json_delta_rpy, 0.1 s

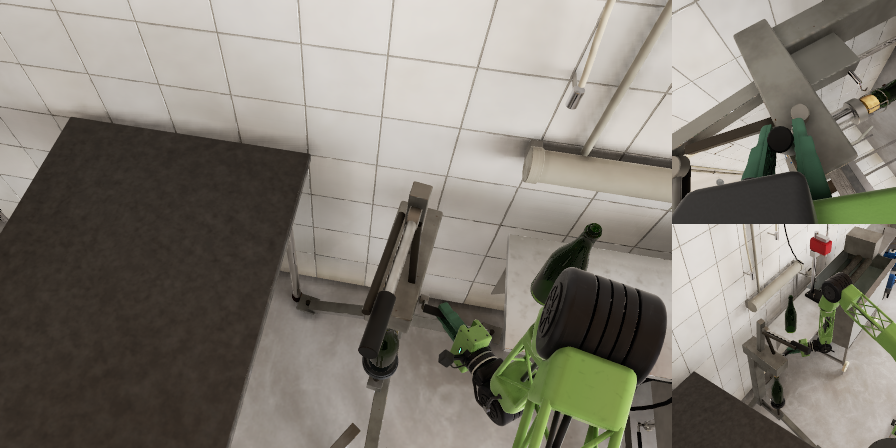R 918 -11 171, 79 58 -19, -26 4 -96, 19. Base. Camera 383 136 1342, 52 9 -85, 17 -99 0

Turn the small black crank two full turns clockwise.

{"arm": {"grip": 0.11}}
